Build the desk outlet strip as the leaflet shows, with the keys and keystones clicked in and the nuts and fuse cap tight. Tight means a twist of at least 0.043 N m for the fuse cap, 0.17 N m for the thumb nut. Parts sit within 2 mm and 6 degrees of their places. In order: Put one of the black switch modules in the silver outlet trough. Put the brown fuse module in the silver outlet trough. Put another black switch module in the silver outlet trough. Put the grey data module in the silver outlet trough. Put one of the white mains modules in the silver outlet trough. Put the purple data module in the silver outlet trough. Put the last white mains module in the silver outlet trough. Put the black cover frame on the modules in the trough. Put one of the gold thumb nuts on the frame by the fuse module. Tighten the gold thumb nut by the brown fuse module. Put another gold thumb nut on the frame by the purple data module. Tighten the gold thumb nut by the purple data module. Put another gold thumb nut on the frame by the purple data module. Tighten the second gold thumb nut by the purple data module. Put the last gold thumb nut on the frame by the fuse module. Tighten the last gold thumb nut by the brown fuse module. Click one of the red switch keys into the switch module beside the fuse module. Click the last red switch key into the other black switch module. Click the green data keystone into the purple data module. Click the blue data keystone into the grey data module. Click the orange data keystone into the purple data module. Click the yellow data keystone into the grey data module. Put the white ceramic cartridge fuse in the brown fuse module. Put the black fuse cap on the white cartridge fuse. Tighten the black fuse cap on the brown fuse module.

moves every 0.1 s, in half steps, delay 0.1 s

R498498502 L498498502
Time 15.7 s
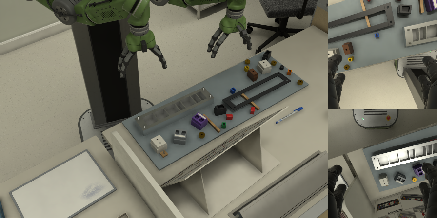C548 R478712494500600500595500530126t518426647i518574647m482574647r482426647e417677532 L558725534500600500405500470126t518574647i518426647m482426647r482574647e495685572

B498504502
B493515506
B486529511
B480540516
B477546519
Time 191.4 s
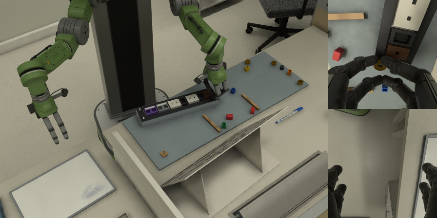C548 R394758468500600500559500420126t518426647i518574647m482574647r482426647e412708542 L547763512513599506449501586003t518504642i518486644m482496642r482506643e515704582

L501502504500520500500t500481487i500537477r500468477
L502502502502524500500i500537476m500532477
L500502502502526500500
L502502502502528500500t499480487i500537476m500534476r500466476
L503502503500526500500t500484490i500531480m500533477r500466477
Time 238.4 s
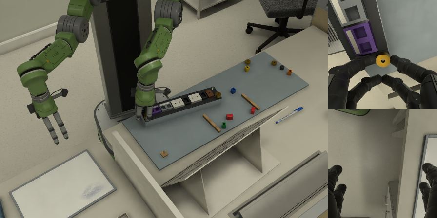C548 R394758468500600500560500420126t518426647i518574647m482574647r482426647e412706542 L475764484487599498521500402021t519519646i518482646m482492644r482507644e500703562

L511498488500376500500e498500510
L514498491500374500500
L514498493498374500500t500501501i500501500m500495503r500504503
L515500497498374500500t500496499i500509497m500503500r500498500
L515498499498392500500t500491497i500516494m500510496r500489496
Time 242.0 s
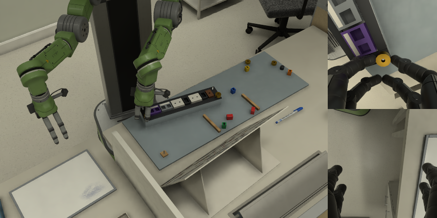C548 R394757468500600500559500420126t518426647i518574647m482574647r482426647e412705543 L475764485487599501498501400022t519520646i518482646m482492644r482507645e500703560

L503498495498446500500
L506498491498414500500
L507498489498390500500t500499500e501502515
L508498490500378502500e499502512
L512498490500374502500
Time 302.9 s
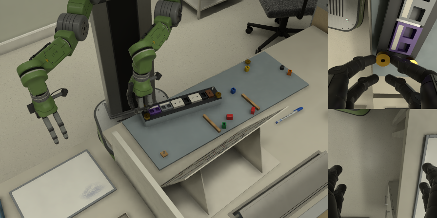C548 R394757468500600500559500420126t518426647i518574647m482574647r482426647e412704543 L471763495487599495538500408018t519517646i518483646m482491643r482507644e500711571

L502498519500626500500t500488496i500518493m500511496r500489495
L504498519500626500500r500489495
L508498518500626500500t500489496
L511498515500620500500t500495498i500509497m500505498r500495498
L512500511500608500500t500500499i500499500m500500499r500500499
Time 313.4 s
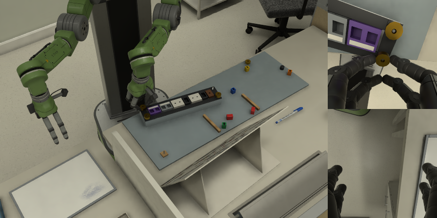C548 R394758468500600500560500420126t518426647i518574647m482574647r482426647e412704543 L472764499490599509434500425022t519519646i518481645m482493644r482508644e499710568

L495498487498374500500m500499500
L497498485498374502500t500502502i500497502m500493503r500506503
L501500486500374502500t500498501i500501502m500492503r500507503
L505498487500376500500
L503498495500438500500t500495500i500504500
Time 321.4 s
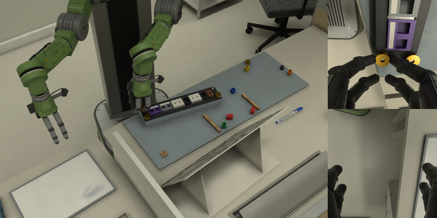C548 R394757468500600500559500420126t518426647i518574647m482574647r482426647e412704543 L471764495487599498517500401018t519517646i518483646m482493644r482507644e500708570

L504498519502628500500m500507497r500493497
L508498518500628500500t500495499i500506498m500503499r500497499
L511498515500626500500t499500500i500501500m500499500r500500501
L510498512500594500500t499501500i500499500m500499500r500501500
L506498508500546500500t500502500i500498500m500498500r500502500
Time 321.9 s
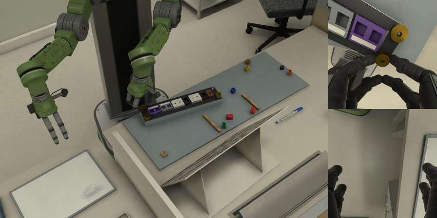C548 R394758468500600500560500420126t518426647i518574647m482574647r482426647e412704543 L472764499491599510425500434019t519517646i518482646m482494644r482507644e499708567

L503498503500512500500t500502500i500498500m500498500r500503500
Lr500502500
Li500500499
L498500500500476500500i500501500m500492501r500507501
L493500496500440500500m500491502r500508502
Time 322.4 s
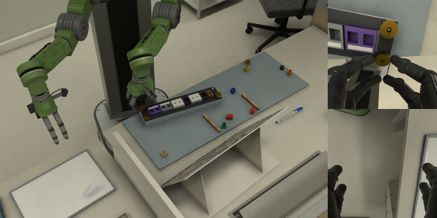C548 R394757468500600500559500420126t518426647i518574647m482574647r482426647e412704543 L473764500493599512414500449023t519520646i518480646m482491644r482509644e499708566

L491500494500414500500i500500501r500508502
L492500492500406500500m500495501
L494500490500404500500
L496498489500404500500
L500498490498404500500r500501500
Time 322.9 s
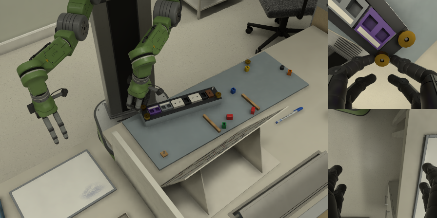C548 R394757468500600500559500420126t518426647i518574647m482574647r482426647e412704543 L470764497487599505473501404024t519520646i518480647m482481646r482518646e500707569

L502498490498404500500
L502500490498406500500
L504498491498406500500r500501500
L506498493500428502500
L504498499500464502500
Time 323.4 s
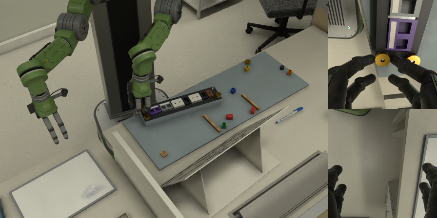C548 R394757468500600500559500420126t518426647i518574647m482574647r482426647e412704543 L471764494489599493554500416023t519520646i518480647m482481646r482519646e500706572

L502500500
hold
Lm500499501
hold
L502500502500502500500i500501499
Lt500495500i500506500m500505500r500496500
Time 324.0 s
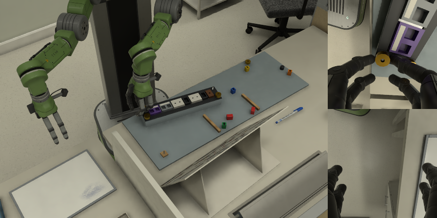C548 R394757468500600500559500420126t518426647i518574647m482574647r482426647e412704543 L471764493489599492560500420023t519520646i518481647m482480647r482519646e500706572

L502498502500502500500
L500498502m500506500
Lt500501500i500500499m500505500r500496501
Li500500499m500504500r500496501
Lm500503500r500496500
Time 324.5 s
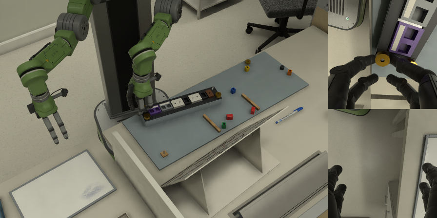C548 R394757468500600500559500420126t518426647i518574647m482574647r482426647e412704543 L471764493489599492559500420019t519518647i518483647m482487647r482514647e500706572

Lt500485495i500521492m500518492r500483492
Lt500473487i500537480m500532480r500469480
Lt500467480i500545469m500539470r500462471
Lt500467481m500534474r500467475
L502498502500506500500i500545469r500467476
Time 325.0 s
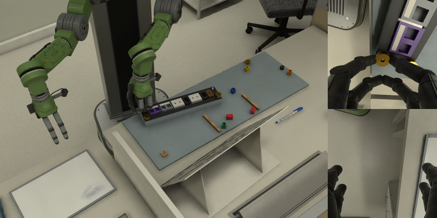C548 R394758468500600500559500420126t518426647i518574647m482574647r482426647e412704543 L471764493489599492559500420015t519515646i518484646m482496643r482505642e500706572

L501498504500514500500
L501498504500520500500i500546469
L501498504500522500500
L501498504500522500500
L501498506500522500500
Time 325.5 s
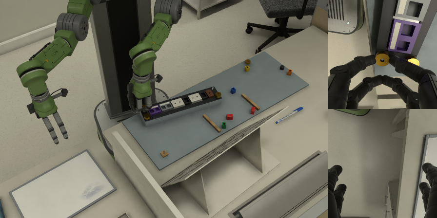C548 R394757468500600500559500420126t518426647i518574647m482574647r482426647e412704543 L471764494488599494548501412015t520515646i518484646m482496643r482505642e500706572

L501498506500522500500
L501498506500522500500
L501498506498522500500
L501498506498524500500
L501498504500518500500
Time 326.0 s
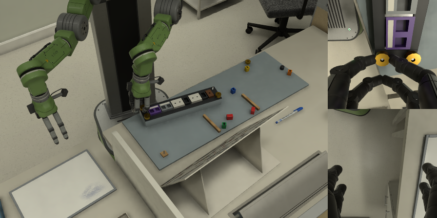C548 R394758468500600500559500420126t518426647i518574647m482574647r482426647e412704543 L470764494487599496531500405015t520515646i518484646m482496643r482505642e500707571

L502498502500510500500
hold
L503498503
Lt498469483i501544471m500532477r500469478
Lt499484493i501524489m500517490r500483491
L502496502t500501500i500501500m500501500r500499500
Li500499500m500499500r500501500
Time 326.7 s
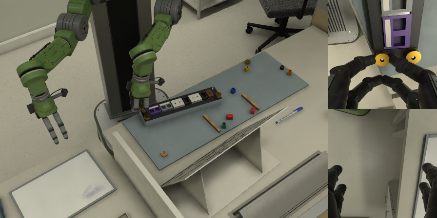C548 R394758468500600500559500420126t518426647i518574647m482574647r482426647e412704543 L470764495486599496526500403017t521516646i518483647m482495643r482506643e500707571

L502494502t500501500i500499500m500499500r500501500
L502480502t500501499i500499499m500499499r500501499
Re500498498 L502456502t500499499i500501499m500501499r500499499e499490494
L519438498500488500500t499504500i500497500m500494501r500506501
L549434493500470500500i500497500m500489502r500510502
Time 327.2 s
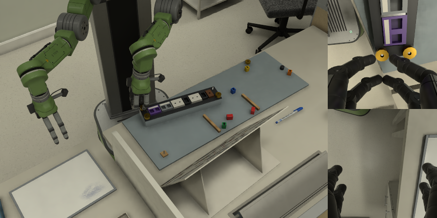C548 R394757468500600500560500420126t518426647i518574647m482574647r482426647e412704543 L472757494487599496528500404021t520518646i518481646m482493643r482508643e501705571

L579454485500450500500t498503501m500488503r500511503
L601482480500434502500m500490502r500509502
L607502481500426502500t499500500r500505502
L602506482500424502500r500503501
L596506483500426500500
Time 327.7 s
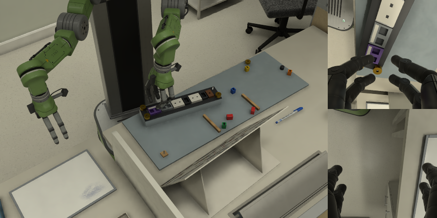C548 R394757468500600500559500420126t518426647i518574647m482574647r482426647e412704543 L495752490489599489575501434027t519521646i518478647m482480646r482520646e507703573

L592506484498426500500r500501500
L589506487498424500500
L586506493498424500500
L582504498498424498500
L581506504498426498500
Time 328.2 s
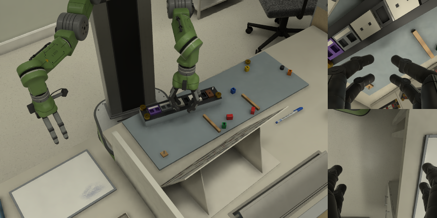C548 R394757468500600500559500420126t518426647i518574647m482574647r482426647e412704543 L518753486498599484600501495027t519521646i518478647m482479646r482521646e512702572

L578506509497426497500
L577504515496424499500
L573504523498424500500
L571506530498424498500
L566506535498426498500
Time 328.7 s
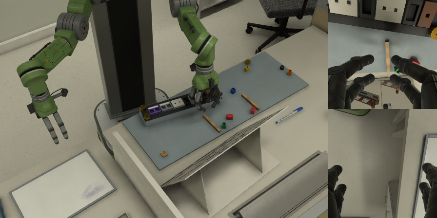C548 R394757468500600500559500420126t518426647i518574647m482574647r482426647e412704543 L538755490510598485581500558027t519521646i518478647m482479646r482521646e515701575

L563504539498424498500
L558504544498424498500
L555504547501424496500
L552506553500426498500
L549504554500426498500
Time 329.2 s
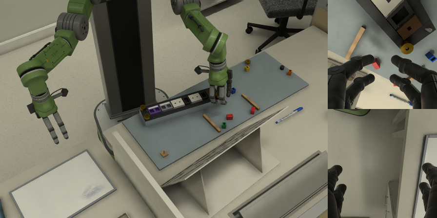C548 R394757468500600500559500420126t518426647i518574647m482574647r482426647e412704543 L553756502519598495527500596027t519521646i518478647m482479646r482521646e517700578

L545504557500424498500
L542502559500424498500
L537504562501424496500
L535504563501424496500
L531504564502424498500
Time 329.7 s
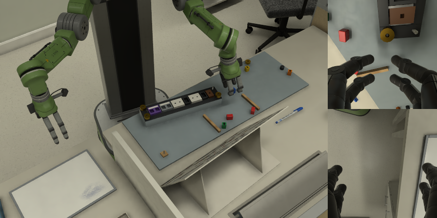C548 R394757468500600500559500420126t518426647i518574647m482574647r482426647e412704543 L563758517520598508461500592027t519521646i518478647m482479646r482521646e518697582

L528504566502424498500
L528504566502424498500
L526502567502426498500
L523504569502426498500
L523504569502424498500
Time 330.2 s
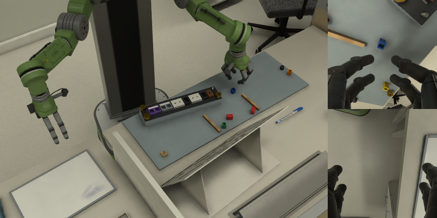C548 R394757468500600500559500420126t518426647i518574647m482574647r482426647e412704543 L570759534511597520412500548027t519521646i518478647m482479646r482521646e520697586

L525504569502424498500
L525504569502424500500
L525504571502424500500
L528504574502424498500
L530504578502426498500
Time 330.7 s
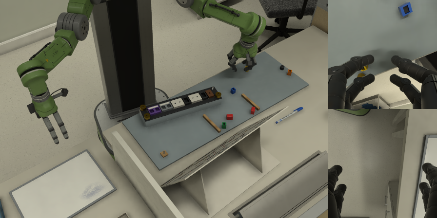C548 R394757468500600500559500420126t518426647i518574647m482574647r482426647e412704543 L575760550497597524401499488027t519521646i518478647m482479646r482521646e522698589

L533506581502426500500
L538508588502426500500
L542510596504428501500
L534522577502444500500
L519536541502470500500
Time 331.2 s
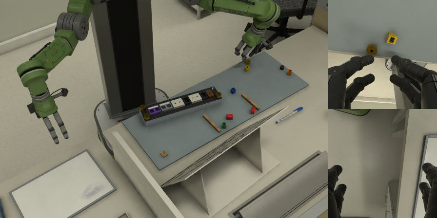C548 R394757468500600500560500420126t518426647i518574647m482574647r482426647e412704543 L585763574481597517431499428027t519521646i518478647m482479646r482521646e527698594

L505536513
L502518502500500498500
hold
hold
hold
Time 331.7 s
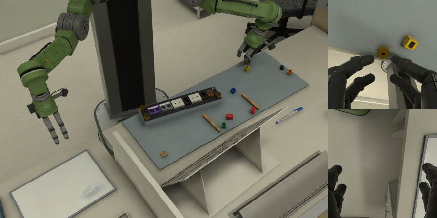C548 R394757468500600500560500420126t518426647i518574647m482574647r482426647e412704543 L586768575480597517434500425027t519521646i518478647m482479646r482521646e527700594

hold
Re500490500 L498508500
L496516499502500500500
L498518500
L500516502
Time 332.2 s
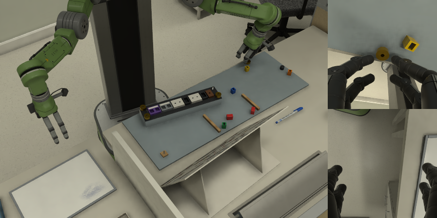C548 R394757468500600500560500420126t518426647i518574647m482574647r482426647e412702543 L586771575480596518434500425027t519521646i518478647m482479646r482521646e528701594

L500512502
L500510502
hold
hold
hold
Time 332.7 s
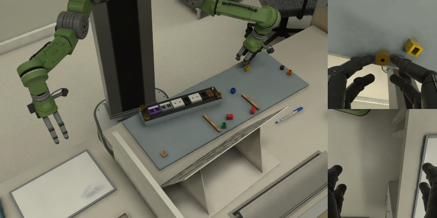C548 R394757468500600500560500420126t518426647i518574647m482574647r482426647e412702543 L586773575480596518434500425027t519521646i518478647m482479646r482521646e528702594

Lt500496500i500505500m500504500r500496500
hold
Lt500496500i500505500r500496500
Lt500499500i500501500m500499500r500499500
Lt500496498i500507497m500505498r500494498
Lt500492497i500513495m500511496r500489496
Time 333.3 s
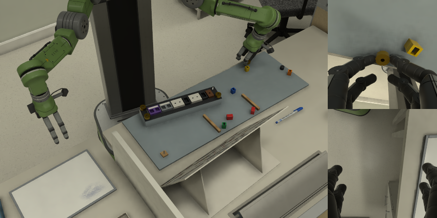C548 R394757468500600500560500420126t518426647i518574647m482574647r482426647e412702543 L586773575480596518434500425020t519518647i518482647m482482646r482517646e528702594

Lt500489495i500517493m500515494r500485494
Lt500489496i500515494m500511496
Lt500488496i500516494m500507498
hold
L498500502
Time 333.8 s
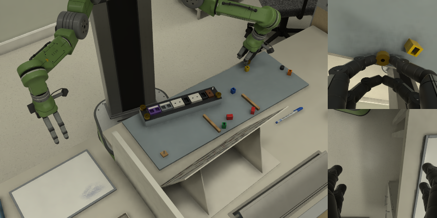C548 R394757468500600500560500420126t518426647i518574647m482574647r482426647e412702543 L586773575480596518434500425017t519517646i518484646m482494642r482506642e528702594

hold
L500500500
hold
hold
L498480500500502500500
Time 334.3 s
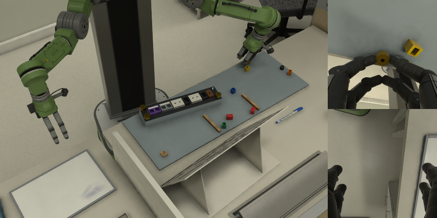C548 R394757468500600500560500420126t518426647i518574647m482574647r482426647e412702543 L586773575480596518434500425017t519517646i518484646m482494642r482506642e528702594

L493458496500506500500
L475438476500514500500
L455432453500522500500
L435446432500530500500
L424468419500534502500
